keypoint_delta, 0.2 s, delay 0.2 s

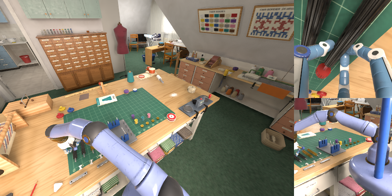R -527 734 407, -12 97 19, -85 0 -53, 16, tips 0 -25 147, 9 8 143, -8 8 142. Camera 749, 0 60 80, 100 0 0

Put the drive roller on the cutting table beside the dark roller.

R499496499508501505494501496t500495499i509504500m491503501
